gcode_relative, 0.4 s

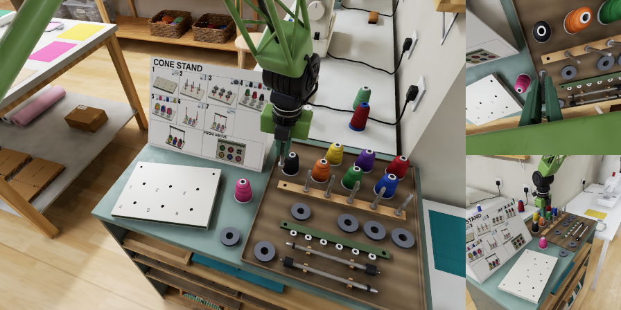R 904 -220 150, 0 0 -100, 0 -100 0, 8. Camera 408 -300 683, 62 28 -73, 35 -93 -6

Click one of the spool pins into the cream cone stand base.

G91 G1 X-23.7 Y70.2 Z7.7 A0.0 B0.0 C0.0 S0.0
